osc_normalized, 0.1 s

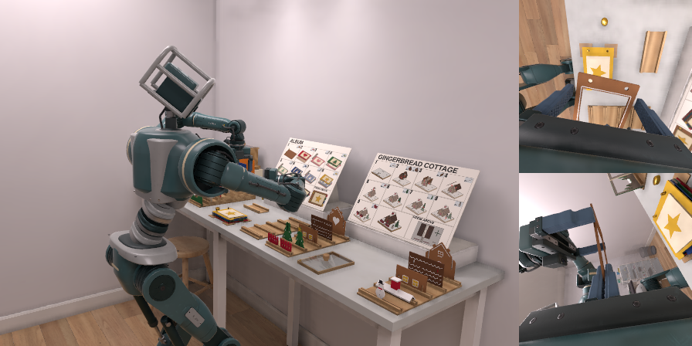R 426 90 188, -62 79 0, 0 -1 -100, 2. L 425 176 197, 0 0 -100, 97 -26 0, 110. Base. Camera -619 -1310 574, 61 77 -20, 79 -61 3

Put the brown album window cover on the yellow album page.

[0.000, 0.000, 0.000, 0.000, 0.000, 0.000, 1.00, 0.000, 0.000, 0.000, 0.000, 0.000, 0.000, -0.91, 0.000, 0.000, 0.000]
